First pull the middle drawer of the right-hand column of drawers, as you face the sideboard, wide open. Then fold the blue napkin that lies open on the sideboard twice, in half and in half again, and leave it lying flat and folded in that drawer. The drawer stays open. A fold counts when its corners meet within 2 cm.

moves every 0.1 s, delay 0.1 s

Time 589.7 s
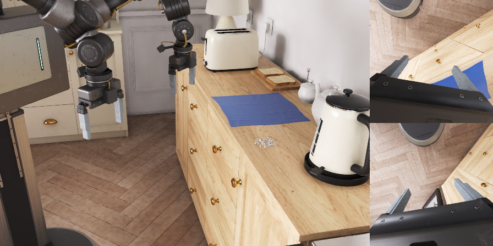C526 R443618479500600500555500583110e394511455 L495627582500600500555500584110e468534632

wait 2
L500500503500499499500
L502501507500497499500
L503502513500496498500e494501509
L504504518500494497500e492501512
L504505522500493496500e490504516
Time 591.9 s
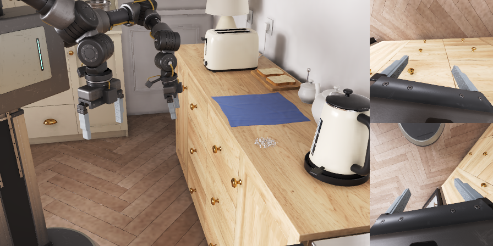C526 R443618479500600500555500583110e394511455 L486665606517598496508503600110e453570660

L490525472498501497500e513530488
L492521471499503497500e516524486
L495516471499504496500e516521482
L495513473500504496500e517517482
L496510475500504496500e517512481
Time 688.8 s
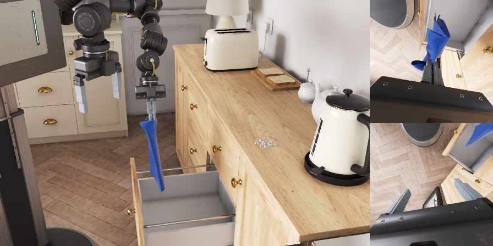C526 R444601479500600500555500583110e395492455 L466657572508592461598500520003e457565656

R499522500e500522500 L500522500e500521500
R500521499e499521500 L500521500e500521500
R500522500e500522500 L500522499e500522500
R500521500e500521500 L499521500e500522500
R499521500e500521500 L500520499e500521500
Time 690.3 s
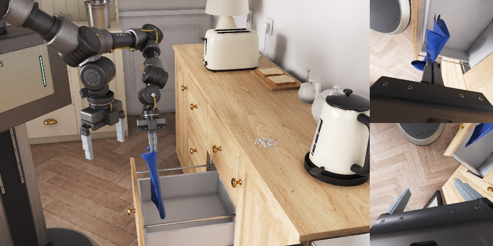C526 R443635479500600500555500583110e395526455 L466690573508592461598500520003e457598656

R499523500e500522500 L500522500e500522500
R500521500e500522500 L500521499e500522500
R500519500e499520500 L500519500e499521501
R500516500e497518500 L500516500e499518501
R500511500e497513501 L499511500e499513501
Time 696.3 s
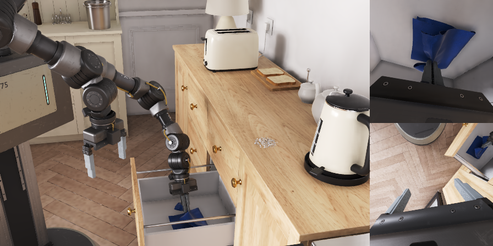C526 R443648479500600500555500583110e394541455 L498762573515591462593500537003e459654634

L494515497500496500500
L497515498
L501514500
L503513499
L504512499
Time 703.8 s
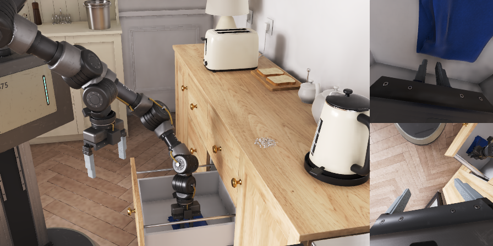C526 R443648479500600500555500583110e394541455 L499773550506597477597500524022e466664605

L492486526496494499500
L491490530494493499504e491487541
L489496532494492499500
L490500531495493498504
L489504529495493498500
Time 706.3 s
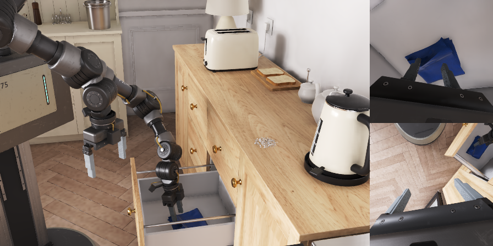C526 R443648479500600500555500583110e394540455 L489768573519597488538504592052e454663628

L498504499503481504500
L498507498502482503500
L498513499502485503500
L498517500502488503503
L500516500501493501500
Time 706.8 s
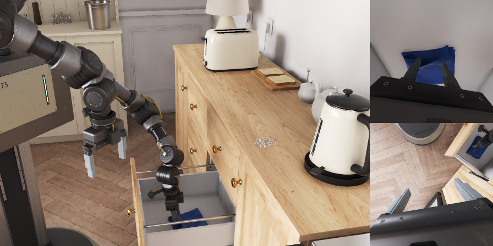C526 R443648479500600500555500583110e394540455 L488770572516599497507502600052e453669622

L500513500
L500507500
L500502500500500500500
L500500500
hold
hold
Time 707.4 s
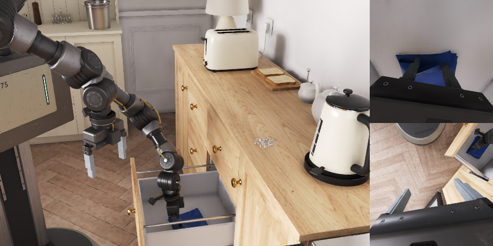C526 R443648479500600500555500583110e394540455 L488777572514599500498500600055e452672618

hold
L500500500500500500497
hold
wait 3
L500501500501500500500
L500502500
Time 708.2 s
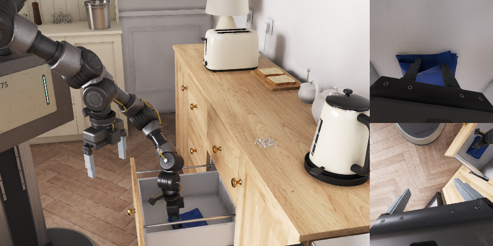C526 R443648479500600500555500583110e394540455 L488777572514599500498500600052e452672618

L500502500501500500503
L500503500501500500503
L500503500500500500503
L500502500500500500500
L500501501500500500497
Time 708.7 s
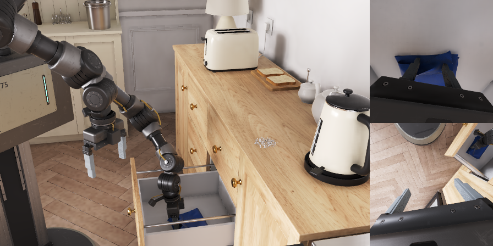C526 R443648479500600500555500583110e394540455 L488778572514599501498499600055e452672617

L500501500
L500502500
L500502499
L500503500
hold
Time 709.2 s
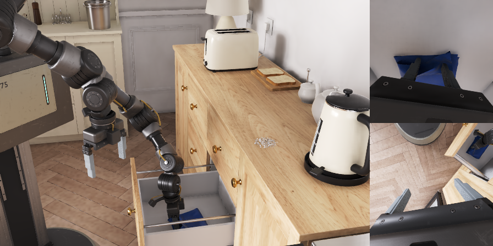C526 R443648479500600500555500583110e394540455 L488778572514599501498499600052e452672616

L500503500500500500503
hold
hold
L500503500500500500497
hold
hold
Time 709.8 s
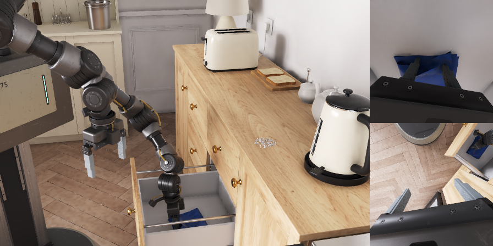C526 R443648479500600500555500583110e394541455 L488779572514599501498499600055e452673616

L499503501500500500509
L499502502
L500502503500500500513
L500503504
L500502503
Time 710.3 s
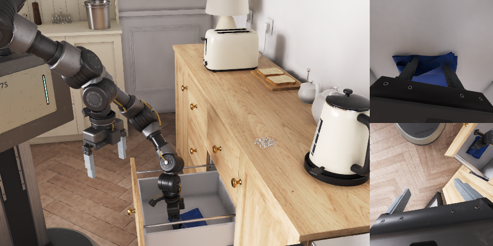C526 R443648479500600500555500583110e394541455 L488779573514599501498499600065e452672616

L499502504
L499503503
hold
L500503502501500500503
hold
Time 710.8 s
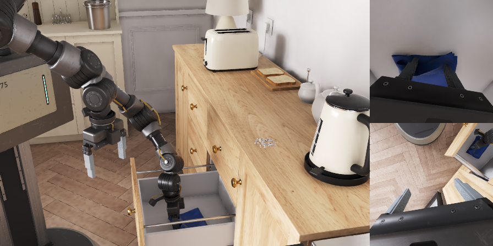C526 R443648479500600500555500583110e394540455 L488779573514599501498499600065e452672617

hold
L499503501500500500497
hold
hold
hold
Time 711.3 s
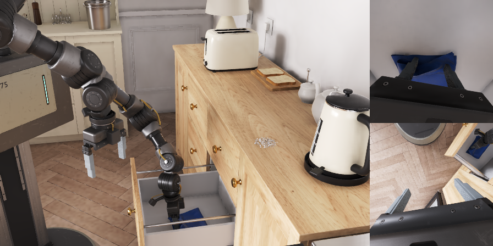C526 R443648479500600500555500584110e394540455 L488779574514599501498499600065e452672617

L500503501501500500507
L500502502
L499502503501500500509
L499503503
hold
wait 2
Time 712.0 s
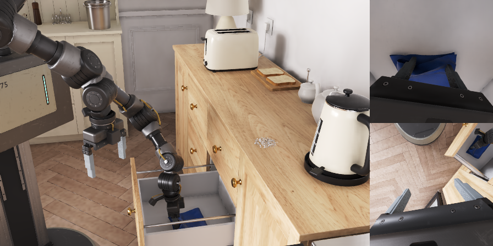C526 R443648479500600500555500583110e394540455 L488778574514599502498499600074e452672618

hold
L499496501
L499490501501502501493
L500482500500505500500
L502478499500509500497
L503482497500513500500
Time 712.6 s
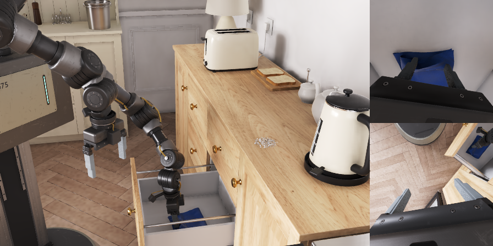C526 R443648479500600500555500583110e394540455 L488774574514599501503498600065e452670620

L505487494500516500496
L506494493499517500500
L507498492499518499496
L507500492499519499500
L507500491500519500496
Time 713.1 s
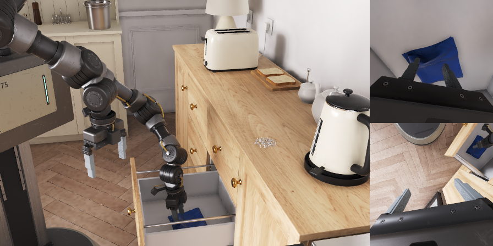C526 R443648479500600500555500583110e394540455 L491769571515599496532499595057e456666622

L508499492500518500500
L507499491499518500497
L507500492499519500500
L507500492499519500496
L507500492499518499500
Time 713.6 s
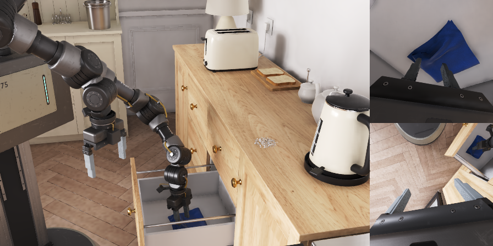C526 R443648479500600500555500583110e394540455 L494769567512599491561500579046e459665619

L507500492499517499500
L504500494500511500500
hold
hold
hold
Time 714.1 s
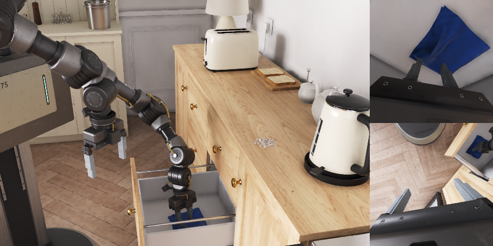C526 R443648479500600500555500583110e394540455 L497769564511599488575500566046e462664615

L501507499499500499500
L503514498
L502516498499500500500
L502513499
L501511499
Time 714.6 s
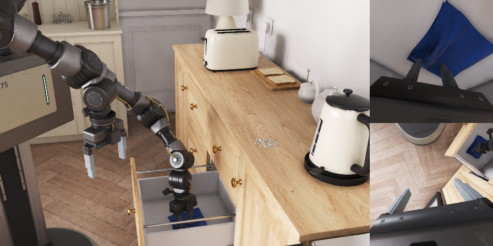C526 R443648479500600500555500583110e394540455 L498774564511598487575501566046e461666613

L501509500
hold
hold
L500500500
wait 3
L500500500
L500501500
L500502499
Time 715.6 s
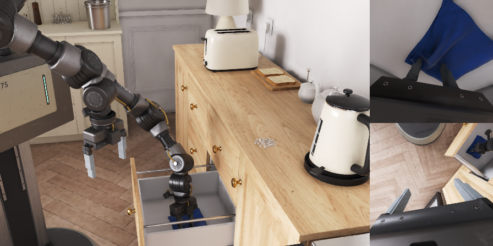C526 R443648479500600500555500583110e394540455 L498777563511598487575501566046e460668610

L500503499
L500503500
L500502500
L500502500
hold
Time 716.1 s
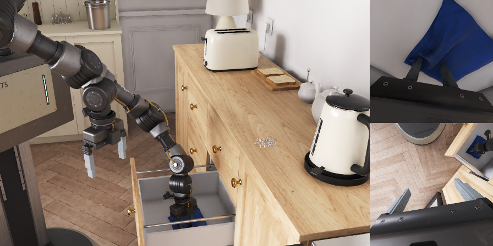C526 R443648479500600500555500583110e394540455 L498778563511598487575501566046e460669609

L500503500
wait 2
L500502500500500500507
L499502499
L498502498500500500510
L497502498
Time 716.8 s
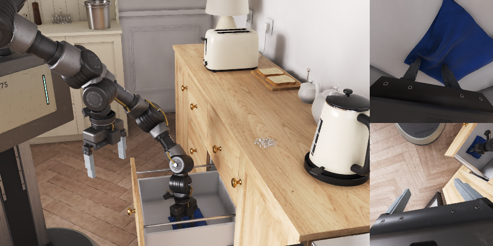C526 R443648479500600500555500583110e394541455 L498778563511598487575500566057e460669609

L497502498500500500503
L497503497
L497503498
L497502498
hold
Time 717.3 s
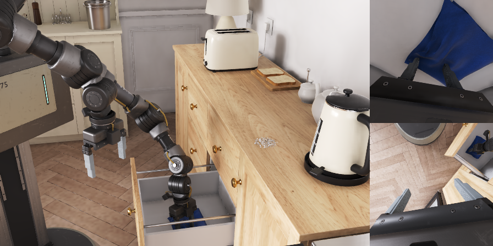C526 R443648479500600500555500583110e394540455 L497778562511598487575500566060e460669608

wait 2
L498503500500500500506
L498503499
L497503499499500500507
L497503498
hold
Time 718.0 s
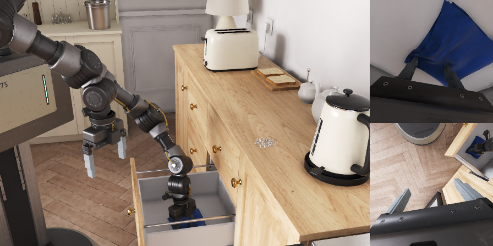C526 R443648479500600500555500583110e394540455 L497778562512598486575500566066e460669609

L497503499500500501500
hold
hold
L498496500
L498489500499501500500
L499479503498501498500
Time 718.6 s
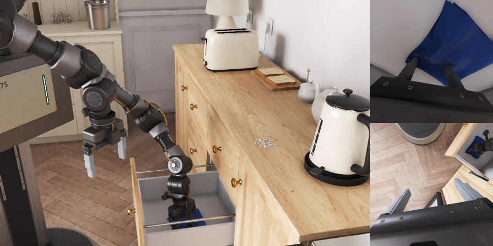C526 R443648479500600500555500583110e394541455 L496778562511598486575501566067e460669609

L500473507497501497500
L502470514495501496500
L505470520494502495500
L507471525493502495500
L508474526493502495500
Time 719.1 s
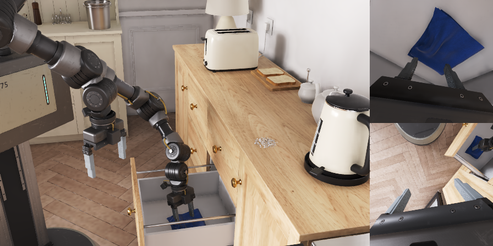C526 R443648479500600500555500583110e394540455 L497765567517597480576500565067e459661625

L506483517495501496500
L502493506
hold
hold
hold
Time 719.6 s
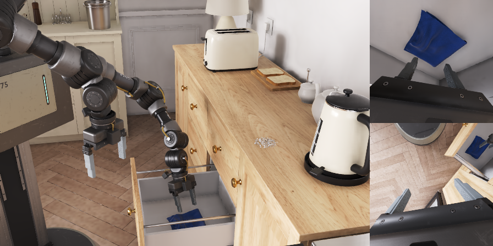C526 R443648479500600500555500583110e394540455 L499758574521594473577500563067e457655635

L495493508504497504500
L491485516509493508500
L489479520511491510500
L489480519511492509500
L493487513507495506500
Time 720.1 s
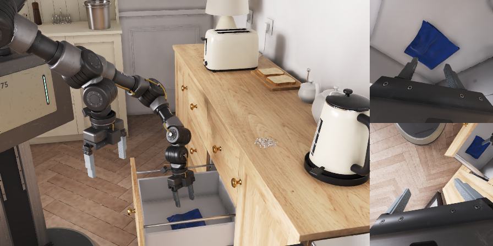C526 R443648479500600500555500583110e394540455 L496753579515598484572501569067e460651636

hold
hold
L500500500
hold
L500504497500504500495
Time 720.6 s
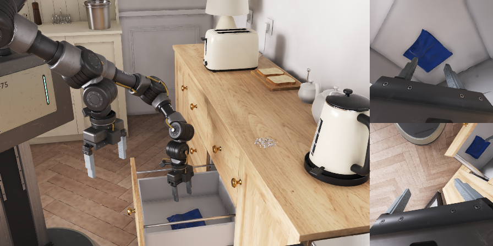C526 R443648479500600500555500583110e394540455 L494750582510599490569500572067e461649636

L500512492500510500500
L500518487499515500490
L500520486499517500500
L500519485499518499495
L500519486499518499500
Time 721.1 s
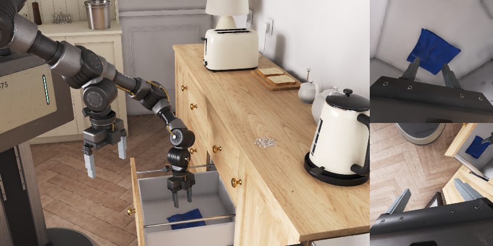C526 R443648479500600500555500583110e394540455 L494757577507599487583501556052e462653631

L500520486499517499495
L500520486499516499500
L500520487499514499500
L499521491500511500500
L499522494500507500500
